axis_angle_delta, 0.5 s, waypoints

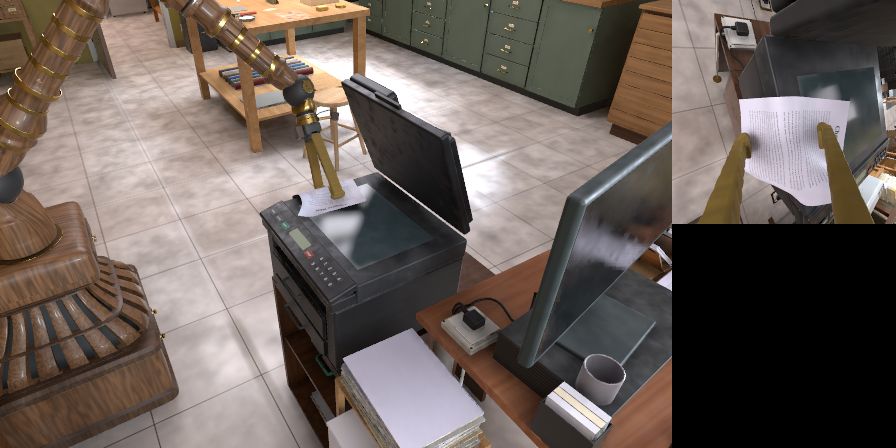R 871 -405 817, 0 -52 -85, -9 -85 52, 132. Camera 311 -1480 1585, 38 71 -59, 87 -49 -3

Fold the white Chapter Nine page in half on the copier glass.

position: 0.0 0.6 0.5; rotation: 1.00 -0.02 -0.02 11.4; gripper: 13.6
